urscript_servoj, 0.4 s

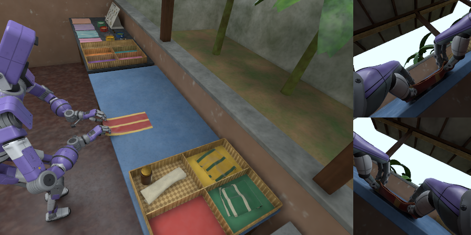R joints 44 43 -61 116 -66 -45 100, 500 -67 31, 77 24 -59, 57 17 81, 0, tips 16 42 123, 21 55 126, 4 54 124, -13 50 121. L joints 46 42 -63 115 -65 -46 99, 501 55 30, 77 -24 -59, -56 18 -81, 0, tips 15 -40 123, 21 -55 125, 4 -56 125, -13 -51 121. Torso joints 374. Base. Camera 416 -1060 1025, 40 64 -66, 89 -44 11
servoj([0.7674, 0.7509, -1.0712, 2.0188, -1.1543, -0.7902, 1.7536]) # right
rq_move(255) # right
set_thumb([0.016, 0.042, 0.123]) # right
set_index([0.021, 0.055, 0.126]) # right
set_middle([0.004, 0.054, 0.124]) # right
set_ring([-0.013, 0.050, 0.121]) # right
servoj([0.7990, 0.7259, -1.1072, 2.0057, -1.1406, -0.8051, 1.7332]) # left
rq_move(255) # left
set_thumb([0.015, -0.040, 0.123]) # left
set_index([0.021, -0.055, 0.125]) # left
set_middle([0.004, -0.056, 0.125]) # left
set_ring([-0.013, -0.051, 0.121]) # left
set_torso([0.374])
set_base([0.000, 0.000, 0.0000])

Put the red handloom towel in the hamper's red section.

servoj([0.8579, 0.7927, -1.0526, 2.1521, -0.8462, -0.8274, 1.5193]) # right
set_thumb([0.017, 0.058, 0.116]) # right
set_index([0.020, 0.044, 0.121]) # right
set_middle([0.005, 0.050, 0.122]) # right
set_ring([-0.013, 0.049, 0.121]) # right
servoj([0.8839, 0.7593, -1.0824, 2.1375, -0.8503, -0.8492, 1.5137]) # left
set_thumb([0.016, -0.048, 0.120]) # left
set_index([0.020, -0.049, 0.123]) # left
set_middle([0.004, -0.054, 0.124]) # left
set_ring([-0.013, -0.050, 0.121]) # left
